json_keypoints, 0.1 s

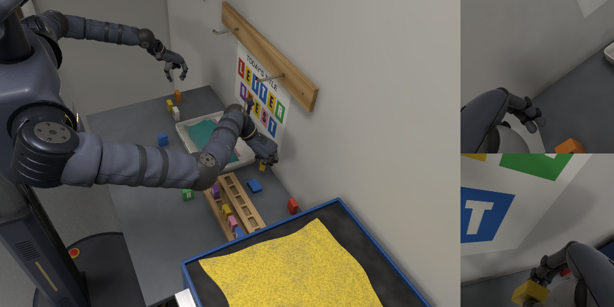R 663 -69 97, 6 6 -100, 73 -68 0, 13, tips 15 32 124, 24 59 126, 7 60 125, -10 43 56, -22 42 51. L 522 475 121, 0 0 -100, -100 -5 0, 32, tips 15 -23 124, 24 -71 125, 6 -71 126, -10 -40 66, -21 -39 59. Base. Camera 179 -794 1011, 30 63 -72, 92 -40 4
{"right": {"points": [655.6, -76.3, 217.0, 650.6, -57.7, 97.4, 675.0, -80.4, 97.5], "thumb": [15.2, 31.5, 124.4], "index": [23.6, 59.2, 125.6], "middle": [6.8, 60.3, 125.1], "ring": [-10.1, 42.5, 56.0], "little": [-22.0, 42.2, 51.0]}, "left": {"points": [521.6, 475.5, 240.7, 495.7, 473.8, 120.7, 547.9, 476.6, 120.8], "thumb": [15.0, -23.3, 124.4], "index": [23.8, -70.7, 125.5], "middle": [6.4, -70.6, 125.6], "ring": [-9.7, -39.9, 65.7], "little": [-21.0, -39.0, 59.4]}, "base": [0.0, 0.0, 0.000]}

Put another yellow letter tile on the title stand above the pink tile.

{"right": {"points": [650.1, -89.7, 231.1, 647.8, -75.3, 111.5, 664.3, -87.4, 111.5], "thumb": [17.0, 46.3, 119.9], "index": [22.0, 50.5, 122.7], "middle": [6.3, 53.7, 122.2], "ring": [-10.6, 42.0, 56.6], "little": [-21.5, 41.8, 51.2]}, "left": {"points": [521.4, 475.4, 241.1, 495.7, 473.8, 121.0, 547.4, 476.6, 121.1], "thumb": [15.1, -23.3, 124.4], "index": [23.8, -70.5, 125.1], "middle": [6.4, -70.8, 125.6], "ring": [-9.8, -40.0, 65.4], "little": [-20.8, -39.0, 59.5]}, "base": [0.1, 0.0, 0.000]}
